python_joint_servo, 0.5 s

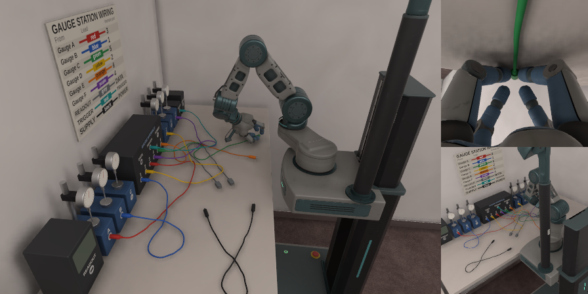R joints 62 -66 33 131 43 50 74, 275 -301 884, -56 -49 -67, 11 -84 53, 24, tips 0 -20 156, 20 0 156, 0 23 157, -24 0 158. Torso joints 593. Base. Camera 287 956 1566, 11 -85 -52, -99 -13 0
arm.servo_j([1.077, -1.160, 0.576, 2.289, 0.748, 0.864, 1.292])
arm.gripper.move(0.024)
arm.move_thumb(0.000, -0.020, 0.156)
arm.move_index(0.020, 0.000, 0.156)
arm.move_middle(0.000, 0.023, 0.157)
arm.move_ring(-0.024, 0.000, 0.158)
torso.move(0.593)
base.move(0.000, 0.000, 0.000)

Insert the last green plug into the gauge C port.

arm.servo_j([1.079, -1.159, 0.584, 2.287, 0.742, 0.852, 1.293])
arm.gripper.move(0.021)
arm.move_thumb(0.000, -0.019, 0.156)
arm.move_index(0.018, 0.000, 0.155)
arm.move_middle(0.000, 0.016, 0.155)
arm.move_ring(-0.016, 0.000, 0.155)
torso.move(0.592)
